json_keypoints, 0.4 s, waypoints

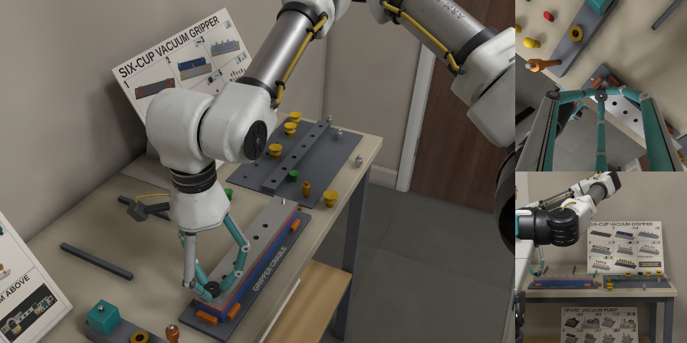R 466 -31 64, -5 1 -100, 18 -98 -2, 21, tips 0 -17 199, 15 8 199, -15 9 199. Base. Camera 149 383 659, 39 -71 -59, -88 -47 -2
{"arm": {"points": [471.4, -31.7, 183.9, 462.1, -10.7, 64.3, 469.6, -51.0, 63.7], "thumb": [0.0, -16.5, 199.4], "index": [14.8, 8.2, 199.5], "middle": [-14.9, 8.7, 199.3]}, "base": [0.0, 0.0, 0.000]}

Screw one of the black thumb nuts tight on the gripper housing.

{"arm": {"points": [471.1, -31.9, 184.9, 462.3, -18.2, 65.2, 468.7, -44.3, 64.8], "thumb": [0.0, -13.1, 198.4], "index": [10.8, 6.2, 198.5], "middle": [-11.5, 6.1, 198.3]}, "base": [0.0, 0.1, 0.000]}
